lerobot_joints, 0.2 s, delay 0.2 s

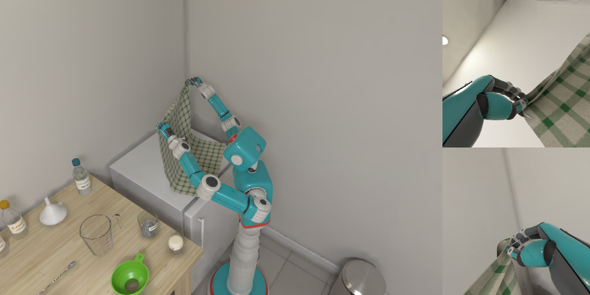R joints 43 94 12 67 26 -62 95, 236 -613 415, 79 -53 -31, -47 -85 24, 0, tips 10 28 81, 14 39 83, 3 39 82, -9 34 81, -18 35 72. L joints 113 -16 -82 52 -18 -16 115, 405 -249 412, 55 -78 -29, -14 26 -96, 0, tips 12 -27 81, 14 -37 83, 3 -35 82, -9 -31 81, -18 -33 72. Torso joints 357. Camera 400 939 1322, -17 -73 -66, -98 18 5
{"right_j1.pos": 43.0, "right_j2.pos": 94.0, "right_j3.pos": 12.1, "right_j4.pos": 67.2, "right_j5.pos": 26.5, "right_j6.pos": -62.0, "right_j7.pos": 95.2, "right_grip.pos": 1, "right_thumb_x.pos": 10.2, "right_thumb_y.pos": 28.5, "right_thumb_z.pos": 80.8, "right_index_x.pos": 14.2, "right_index_y.pos": 38.9, "right_index_z.pos": 82.5, "right_middle_x.pos": 3.0, "right_middle_y.pos": 38.6, "right_middle_z.pos": 82.1, "right_ring_x.pos": -8.7, "right_ring_y.pos": 34.1, "right_ring_z.pos": 80.7, "right_little_x.pos": -18.3, "right_little_y.pos": 35.2, "right_little_z.pos": 72.0, "left_j1.pos": 113.4, "left_j2.pos": -15.6, "left_j3.pos": -82.4, "left_j4.pos": 52.0, "left_j5.pos": -17.9, "left_j6.pos": -15.5, "left_j7.pos": 114.6, "left_grip.pos": 0, "left_thumb_x.pos": 11.8, "left_thumb_y.pos": -27.1, "left_thumb_z.pos": 81.1, "left_index_x.pos": 13.7, "left_index_y.pos": -37.0, "left_index_z.pos": 82.8, "left_middle_x.pos": 2.5, "left_middle_y.pos": -35.4, "left_middle_z.pos": 82.1, "left_ring_x.pos": -8.8, "left_ring_y.pos": -31.4, "left_ring_z.pos": 80.7, "left_little_x.pos": -17.7, "left_little_y.pos": -32.7, "left_little_z.pos": 72.1, "t1.pos": 356.7}

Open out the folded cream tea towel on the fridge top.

{"right_j1.pos": 43.3, "right_j2.pos": 93.6, "right_j3.pos": 12.1, "right_j4.pos": 67.3, "right_j5.pos": 26.1, "right_j6.pos": -62.1, "right_j7.pos": 94.9, "right_grip.pos": 0, "right_thumb_x.pos": 10.6, "right_thumb_y.pos": 34.0, "right_thumb_z.pos": 78.2, "right_index_x.pos": 13.7, "right_index_y.pos": 33.1, "right_index_z.pos": 80.4, "right_middle_x.pos": 3.1, "right_middle_y.pos": 37.1, "right_middle_z.pos": 81.4, "right_ring_x.pos": -8.7, "right_ring_y.pos": 34.9, "right_ring_z.pos": 80.6, "right_little_x.pos": -18.3, "right_little_y.pos": 35.1, "right_little_z.pos": 72.0, "left_j1.pos": 113.5, "left_j2.pos": -15.6, "left_j3.pos": -82.4, "left_j4.pos": 52.0, "left_j5.pos": -17.8, "left_j6.pos": -15.5, "left_j7.pos": 114.6, "left_grip.pos": 0, "left_thumb_x.pos": 11.1, "left_thumb_y.pos": -34.5, "left_thumb_z.pos": 78.0, "left_index_x.pos": 13.4, "left_index_y.pos": -31.9, "left_index_z.pos": 80.6, "left_middle_x.pos": 2.7, "left_middle_y.pos": -33.8, "left_middle_z.pos": 81.3, "left_ring_x.pos": -8.6, "left_ring_y.pos": -31.6, "left_ring_z.pos": 80.4, "left_little_x.pos": -17.8, "left_little_y.pos": -32.7, "left_little_z.pos": 72.1, "t1.pos": 356.7}
